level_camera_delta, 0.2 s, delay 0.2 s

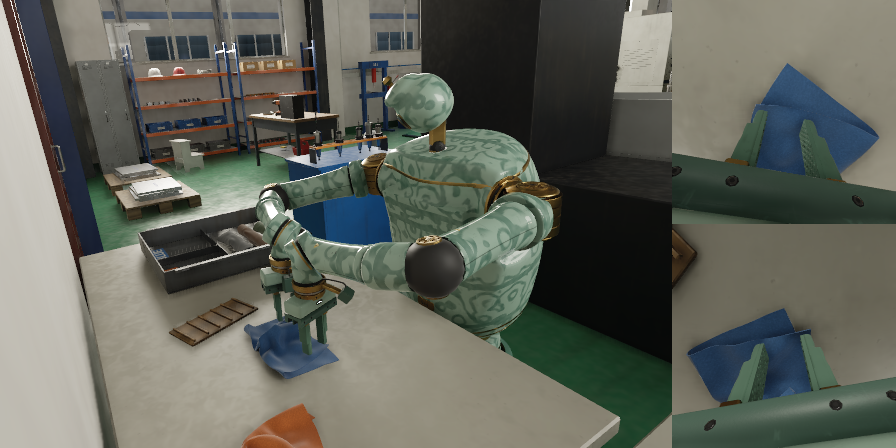R -151 544 945, -2 100 -1, 93 2 37, 36. L -82 543 812, 0 100 1, -64 1 -77, 36. Base. Camera 570, -2 32 95, 100 7 0

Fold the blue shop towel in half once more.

R501512500500500500500 L500511499500500500500 B500500500
